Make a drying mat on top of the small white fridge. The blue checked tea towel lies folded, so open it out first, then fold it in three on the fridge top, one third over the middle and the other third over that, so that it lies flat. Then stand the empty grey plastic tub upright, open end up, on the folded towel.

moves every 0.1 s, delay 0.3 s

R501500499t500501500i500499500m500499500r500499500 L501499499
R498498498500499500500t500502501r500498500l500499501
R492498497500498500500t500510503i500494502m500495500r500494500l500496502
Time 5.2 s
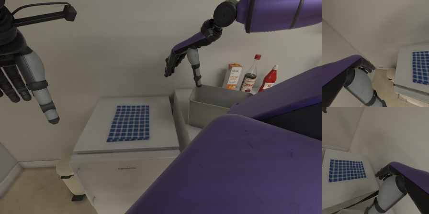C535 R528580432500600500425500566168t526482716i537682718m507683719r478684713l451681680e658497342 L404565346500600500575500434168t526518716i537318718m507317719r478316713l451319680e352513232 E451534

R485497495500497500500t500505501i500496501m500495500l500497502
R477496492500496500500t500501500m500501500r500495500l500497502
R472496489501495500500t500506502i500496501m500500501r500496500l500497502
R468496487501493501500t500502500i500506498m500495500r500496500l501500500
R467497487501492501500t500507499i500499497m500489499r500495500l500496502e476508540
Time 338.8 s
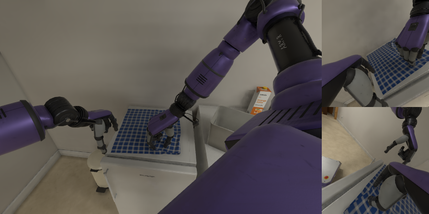C535 R497675398500600500402500480029t526543717i526621719m511576630r483570616l462568605e591499388 L428653393514599499488500401095t526501718i526335720m511424630r483429616l463431604e344566260 E462534

R499500499t501492500i500506500
R499501498t500501500i500501500r500500499l501500499
R498501498t500498501i500501501l501500500
R498500498t500503500i500499500l501500499
R498500498t500504500i500499500m500500499
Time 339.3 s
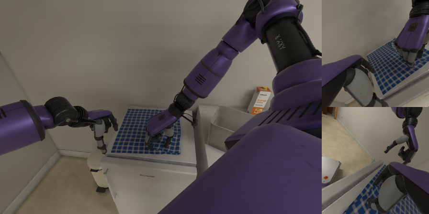C535 R496675398500600500402500480040t527536717i526629719m511576630r483570616l462568605e590499388 L428653393514599499488500401095t526501718i526335720m511424630r483429616l463431604e344566260 E462534

R498499499t500502500
R499498499t500495500i500504500m499500500r500500501
R498499498t500492500i500505500l500500501
R498499498
R499499499t500495500i500504500
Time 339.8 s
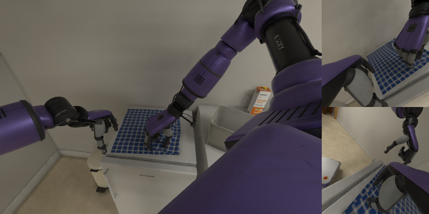C535 R495675397500600500402500480039t527537717i527629719m511576629r483570615l463568604e589499389 L428653393514599499488500401095t526501718i526335720m511424630r483429616l463431604e344566260 E462534

R499498499t500495501i500505501
R498499499i500505501
R498499499t500496500i500504500
R498499499t500497500i500504500
R498499498t500496500i500505500
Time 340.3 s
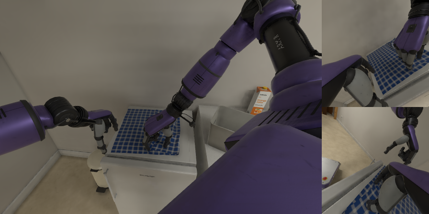C535 R493675397500600500402500480053t526527718i527636720m510576629r483570616l463568605e588500389 L428653393514599499488500401095t526501718i526335720m511424630r483429616l463431604e344566260 E462534

R499499498t500496500i500505500
R499499499t500495500i499507500
R498499499i499506500
R498499499t500495500i500507500
R498499499i500502500
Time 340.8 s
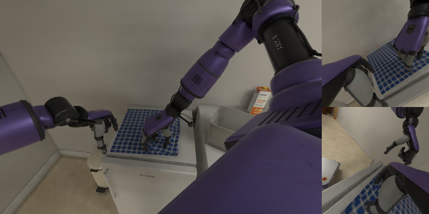C535 R492675397500600500402500480060t526522718i527642719m510576629r483570616l463568605e588500389 L428653393514599499488500401095t526501718i526335720m511424630r483429616l463431604e344566260 E462534

R499499498t500495500i500502500
R499500498
R499500499
R500499499
hold
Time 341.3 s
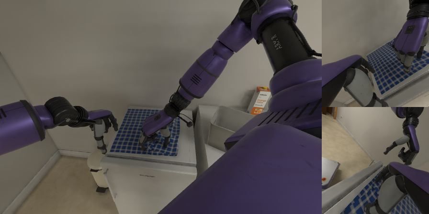C535 R490675396500600500402500480072t526515718i526649720m510576629r483570616l463568605e587500389 L428653393514599499488500401095t526501718i526335720m511424630r483429616l463431604e344566260 E462534

hold
hold
R501493500500501500500
R501486501
R502479503500503500500
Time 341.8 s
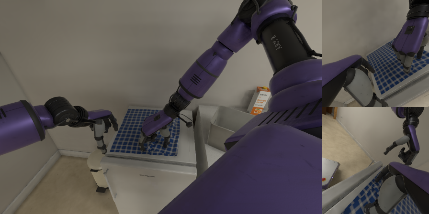C535 R490675396500600500402500480072t526514718i526649720m510576629r483570616l463568605e587500389 L428653393514599499488500401095t526501718i526335720m511424630r483429616l463431604e344566260 E462534

R503477504500504500500e487485494
R503478507500506499500e490487495
R504480510500508499500
R504481514499510499500t500504500i501496500m501500499r500500498l500500499
R506482516500512499500t500502500i500498500m500500501r499500500l501500500
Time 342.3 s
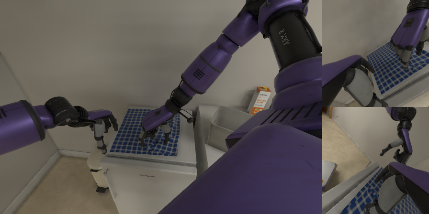C535 R490665398499600500401499486072t526514718i526649720m510576629r483570616l463568605e591493385 L428653393514599498488500401095t526501718i526335720m511424630r483429616l463431604e344566260 E462534

R506484517500513499500t500506500i500495500m500500499r500500499l500500499
R508485518500514499500t500501500i500499500m500500501r500500501l500500501
R508486520500515500500t500503500i500496500m500500499r500500499l500500499
R508487521501515500500t500499500i500499500m500500501r500500501l501500500
R509490521501515499500t500500499i500501500
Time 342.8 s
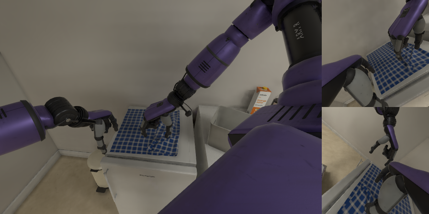C535 R493657407500600499400500510065t527519718i526645720m511576629r483570615l463568604e598488380 L428654393514599498488500401095t526501718i526335720m511424630r483429616l463431604e344566260 E462534

R509490521500516499500t500499500i500501500
R509492521500516499500t500501500
R510493522501515500500
R510495521502515500500t500505500i500496500m500500498r500500498l500500499
R509496520501514499500t500502500i500498500m500501500r499500500l500500501
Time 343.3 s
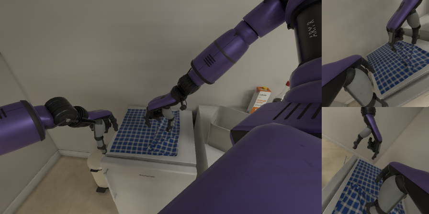C535 R497651419499600499408500539066t527518718i526645720m511576630r483570616l463568604e606487377 L428654393514599498488500401095t526501718i526335720m511424630r483429616l463431604e344566260 E462534

R507496519501513499500t500506500i500495500m500500499r500500499l500500499
R505495519501514500500t499500500i500499500m500500501r500500501l500500501
R507496519502514500500i500501500
R508497519502513500500t500499500i500501500
R508498519501513500500
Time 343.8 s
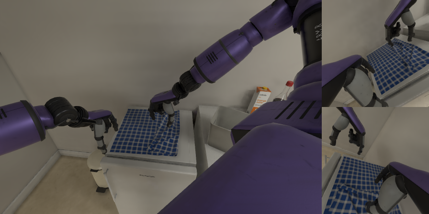C535 R501649430500600499422501563058t527524718i526640720m511576629r483570615l463568604e614492377 L428654393514599499488500401095t526501718i526335720m511424630r483429616l463431604e344566260 E462534

R507497519501513500500i500499500l501500500e482506510
R508497519501514499500
R508497519501514499500 L501499498
R507497519501513500500t500501500
R507497520501513500500i500499500
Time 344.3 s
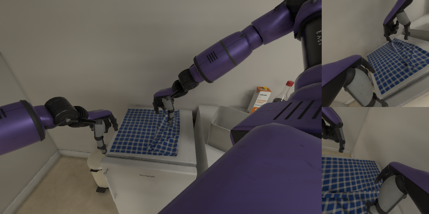C535 R504648440499600499439500579060t526523718i526641720m511576630r483570616l463568605e617496378 L428653393514599499488500401095t526501718i526335720m511424630r483429616l463431604e344565260 E462534

R507498519501513500500t500504500i500496500m500500498r500500498l500500498
R507498518501514499500t500501500i500499500m500501500r500501500l500500499
R507498518501514499500m500500501l500500501
R507498519501513499500i500501500m500500501r500500501l500500501
R506498518502511500500
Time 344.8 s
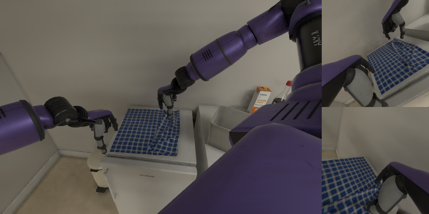C535 R507647451499600499461501592056t526525718i526639720m511576629r483570615l463568603e614498380 L428653393514599499488500401095t526501718i526335720m511424630r483429616l463431604e344565259 E462534

R505498515501510500500
R505499512501508499500
R504498508501505499500t500501500
R502498503
R502499500501501500500
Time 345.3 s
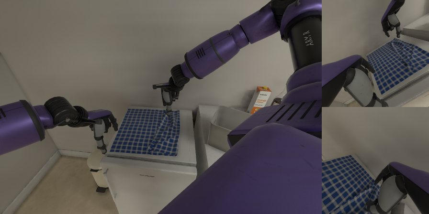C535 R510647460499600499483501599057t526524718i526639720m511576630r483570616l462568604e608498383 L428653393514599499488500401095t526501718i526335720m511424630r483429616l463431604e344565259 E462534

hold
R501499499501500500500
hold
hold
hold
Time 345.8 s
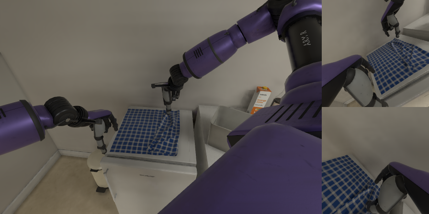C535 R510647462500600499487500599057t526525718i526639720m511576630r483570616l462568604e606498383 L428653393514599499488500401095t526501718i526335720m511424630r483429616l463431604e344565260 E462534

hold
R502499499
R503499499
hold
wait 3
R503498499
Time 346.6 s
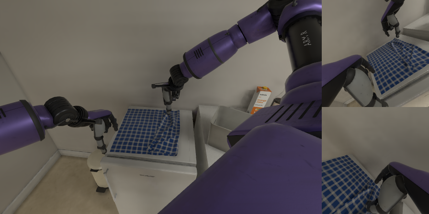C535 R510647462500600500487500599057t526525718i526639720m511576630r483570616l462568604e606498383 L428653393514599499488500401095t526501718i526335720m511424630r483429616l463431604e344565260 E462534

R505497500
R507495501501500500500
R509494502
R511493503501501499500
R514492504501501499500
R516491504
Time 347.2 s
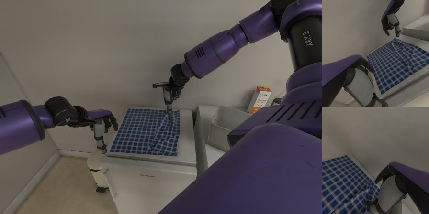C535 R512645463500600501487499599057t526525718i526639720m511576630r483570616l462568604e609498382 L428653393514599498488500401095t526501718i526335720m511424630r483429616l463431604e344565260 E462534

R518490504501501500500
R519489505502501499500
R521490505502501499500e501504502
R522489505501501499500
R525489504501502499500e503504501
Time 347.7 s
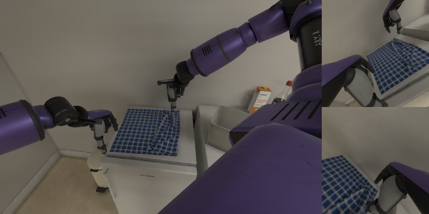C535 R520641466500600503488497599057t526525718i526639720m511576630r483570616l462568604e616498379 L428653393514599498488500401095t526501718i526335720m511424630r483429616l463431604e344565260 E462534

R525489503
R525489503501501499500e504505500
R525490503501501498500
R526491502501501498500e505506501
R526491501501501499500
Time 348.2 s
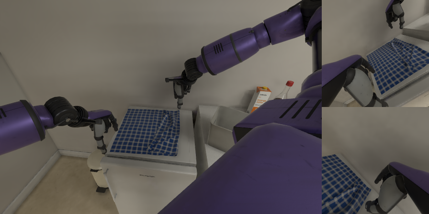C535 R532636469500600506489494599057t526525718i526639720m511576630r483570616l462568604e630501374 L428653393514599498488500401095t526501718i526335720m511424630r483429616l463431604e344565260 E462534

R526492500501501499500e506508500
R525494498e504509500
R523495498e504509501
R522495498500501499500
R521496496e502507502
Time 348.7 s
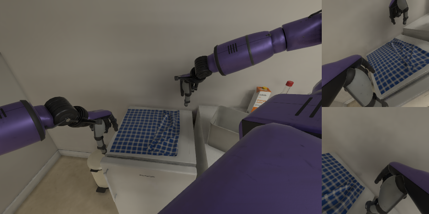C535 R543632470500600509490491599057t526525718i526639720m511576630r483570616l462568604e644509367 L428653393514599498488500401095t526501718i526335720m511424630r483429616l463431604e344565260 E462534

R520498494500500499500e502509503
R517499493e500509504
R514499493500499499500e498507504
R511501492e498509505
R507501491499498499500e499514507
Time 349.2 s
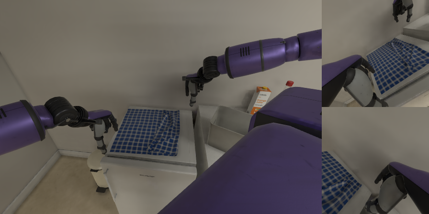C535 R550632468498600510490490599057t526525718i526639720m511576630r483570616l462568604e654517363 L428654393514599498488500401095t526501718i526335720m511424630r483429616l463431604e344566260 E462534

R504502490499497499500e500521508
R500502490500497500500e502530509
R496503488500497500500e504541509
R493502489500496500500e504551510
R490503488500495500500e504561510
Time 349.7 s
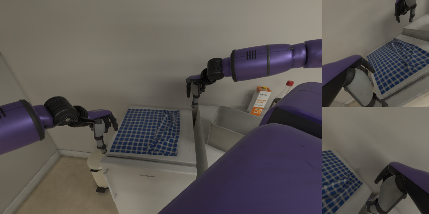C535 R552633464498600510485490598057t526525718i526639720m511576630r483570616l462568604e661524359 L428653393514599498488500401095t526501718i526335720m511424630r483429616l463431604e344565260 E462534

R487502489500495501500e503566510
R485503488500495501500e501572511
R483502489501495502500
R483500490502495502500
R482499490501495502500
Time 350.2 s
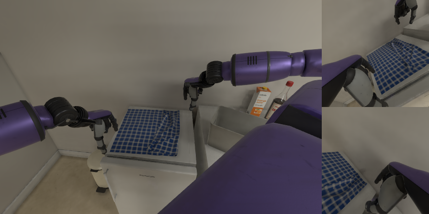C535 R545636459495599509478490597057t526525718i526639720m511576630r483570616l462568604e664536359 L428653393514599498488500401095t526501718i526335720m511424630r483429616l463431604e344566260 E462534

R482498490501495502500e496575510
R482498490501495502500
R478497490502494503500
R478497490502495502500e485562513
R481496492502495502500
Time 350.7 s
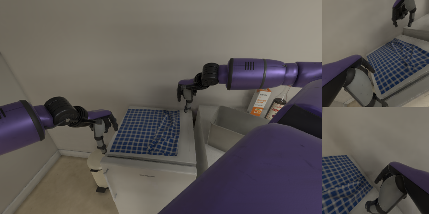C535 R534636455492599510470488594057t526525718i526639720m511576630r483570616l462568604e664551361 L428653393514599499488500401095t526501718i526335720m511424630r483429616l463431604e344565259 E462534

R481495492501495502500
R483495492501496502500
R483495493502496502500e481542512
R486495494502496501500
R487495494501497501500
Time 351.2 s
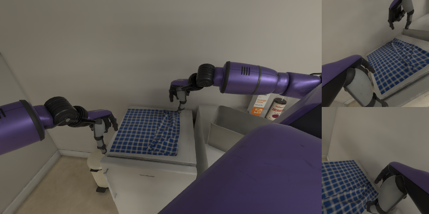C535 R522634451489599512461485591057t526525718i526639720m511576630r483570616l462568604e660566364 L428653393514599499488500401095t526501718i526335720m511424630r483429616l463431604e344565259 E462534

R489496494501497501500
R491497495501497501500e484526510
R493497495
R494497496501499502500
R497497497
